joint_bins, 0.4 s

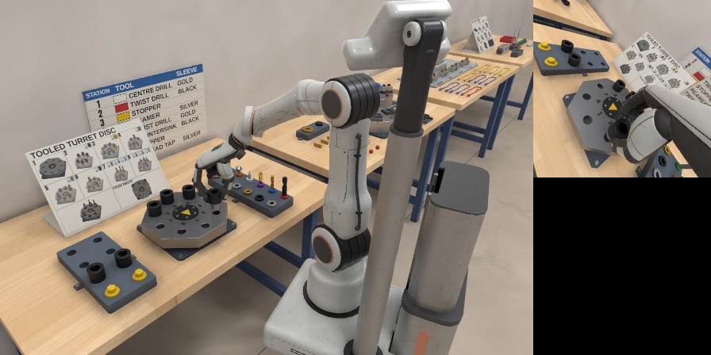R joints 30 -2 123 29 45 -84, 528 -145 136, -1 -1 -100, 97 25 -1, 36, tips 21 38 176, 34 96 178, 8 95 178, -14 61 80, -31 59 72. Torso joints 449. Base. Camera -131 803 855, 39 -78 -50, -89 -45 1

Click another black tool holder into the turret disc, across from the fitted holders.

129 134 133 141 118 117 40 128 128 128 128 128 128 128 128 128 128 128 128 128 128 128 128 128 128 128
